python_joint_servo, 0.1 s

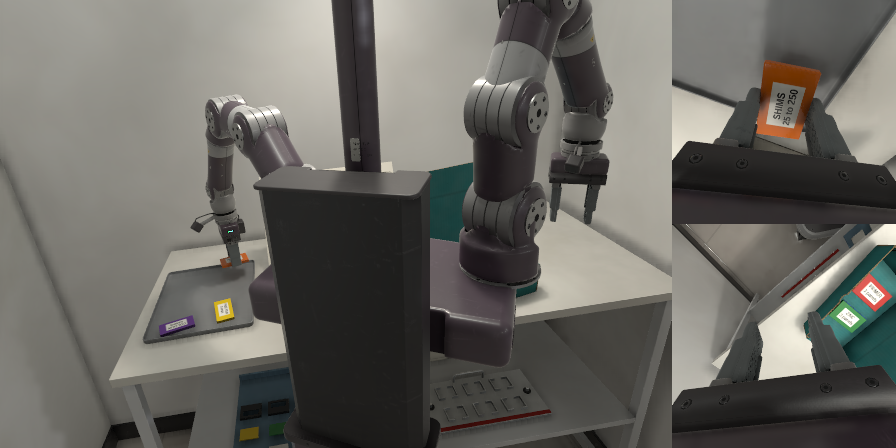R joints 28 -5 16 128 0 42 -29, 283 -306 280, -1 1 -100, -1 100 1, 50. L joints 58 47 26 77 0 31 -102, 296 566 60, -1 -1 -100, 70 72 -1, 49. Torso joints 802. Base. Camera -624 -211 659, 83 39 -41, 39 -92 -9
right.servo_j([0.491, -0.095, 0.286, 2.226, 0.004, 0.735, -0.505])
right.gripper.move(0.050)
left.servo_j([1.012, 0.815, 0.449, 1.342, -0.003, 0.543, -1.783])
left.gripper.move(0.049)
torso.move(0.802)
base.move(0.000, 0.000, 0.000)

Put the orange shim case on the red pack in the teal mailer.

right.servo_j([0.493, -0.094, 0.286, 2.226, 0.004, 0.735, -0.507])
left.servo_j([1.005, 0.737, 0.443, 1.391, -0.001, 0.578, -1.648])
left.gripper.move(0.039)
